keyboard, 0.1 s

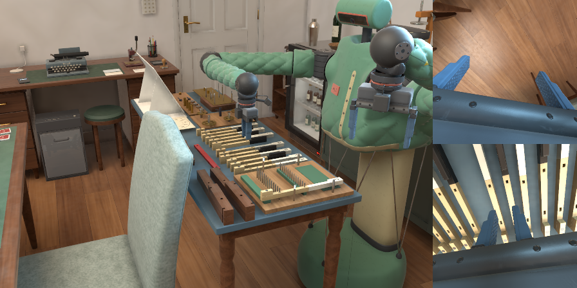R 107 651 1612, 0 100 -1, 35 -1 -94, 25. L 368 391 935, 0 100 0, 87 0 -49, 110. Camera 1557, -1 39 92, 100 2 0

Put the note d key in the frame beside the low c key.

R> a2 f10 w6
